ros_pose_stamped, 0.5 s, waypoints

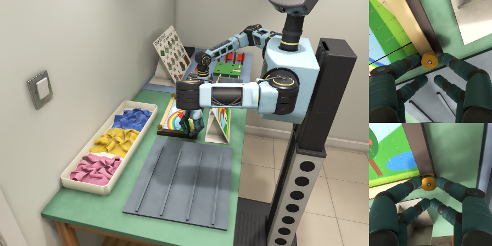R 394 -319 49, -8 2 -100, -17 -98 0, 18, tips 19 -20 131, 19 14 130, -19 5 127, -19 -7 127. L 390 10 46, 3 8 -100, -92 39 0, 28, tips 20 22 130, 19 -23 131, -19 -12 128, -19 13 128. Base. Camera 181 1044 798, 19 -81 -56, -97 -24 2
right_pose: {position: {x: 0.3938, y: -0.3190, z: 0.0487}, orientation: {x: -0.995, y: 0.088, z: 0.043, w: 0.006}}
right_gripper: {position: 0.0179}
right_thumb: {thumb_x: 0.0189, thumb_y: -0.0196, thumb_z: 0.1309}
right_index: {index_x: 0.0186, index_y: 0.0145, index_z: 0.1299}
right_middle: {middle_x: -0.0186, middle_y: 0.0051, middle_z: 0.1269}
right_ring: {ring_x: -0.0186, ring_y: -0.0070, ring_z: 0.1274}
left_pose: {position: {x: 0.3903, y: 0.0099, z: 0.0464}, orientation: {x: -0.551, y: 0.834, z: 0.023, w: 0.034}}
left_gripper: {position: 0.0284}
left_thumb: {thumb_x: 0.0200, thumb_y: 0.0219, thumb_z: 0.1302}
left_index: {index_x: 0.0186, index_y: -0.0227, index_z: 0.1311}
left_middle: {middle_x: -0.0186, middle_y: -0.0121, middle_z: 0.1283}
left_ring: {ring_x: -0.0186, ring_y: 0.0133, ring_z: 0.1282}
base: {forward: 0.0000, left: 0.0000, turn_left: 0.000}

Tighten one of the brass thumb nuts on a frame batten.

right_pose: {position: {x: 0.3942, y: -0.3206, z: 0.0490}, orientation: {x: -0.995, y: 0.089, z: 0.043, w: 0.005}}
right_gripper: {position: 0.0028}
right_thumb: {thumb_x: 0.0190, thumb_y: -0.0049, thumb_z: 0.1260}
right_index: {index_x: 0.0196, index_y: -0.0004, index_z: 0.1239}
right_middle: {middle_x: -0.0186, middle_y: -0.0002, middle_z: 0.1238}
right_ring: {ring_x: -0.0186, ring_y: 0.0001, ring_z: 0.1243}
left_pose: {position: {x: 0.3864, y: 0.0145, z: 0.0500}, orientation: {x: -0.675, y: 0.736, z: 0.029, w: 0.030}}
left_gripper: {position: 0.0312}
left_thumb: {thumb_x: 0.0192, thumb_y: 0.0233, thumb_z: 0.1309}
left_index: {index_x: 0.0186, index_y: -0.0236, index_z: 0.1311}
left_middle: {middle_x: -0.0186, middle_y: -0.0230, middle_z: 0.1309}
left_ring: {ring_x: -0.0186, ring_y: 0.0230, ring_z: 0.1308}
